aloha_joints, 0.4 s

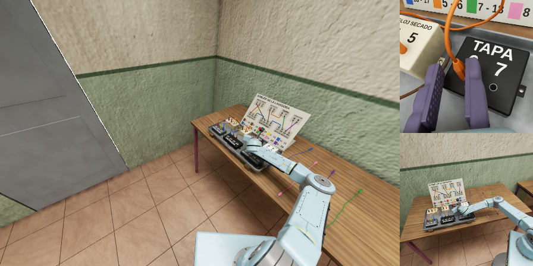R joints 52 99 85 94 35 -78 107, 765 -168 92, 86 -36 -37, -39 -92 0, 23. Torso joints 584. Base. Camera 24 190 741, 76 5 -64, 6 -100 0
[0.903, 1.727, 1.492, 1.641, 0.606, -1.364, 1.863, 0.32, 0.584, 0.000, 0.000, 0.000]

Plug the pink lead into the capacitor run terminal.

[0.918, 1.729, 1.491, 1.675, 0.611, -1.389, 1.875, 0.22, 0.584, 0.000, 0.000, 0.000]
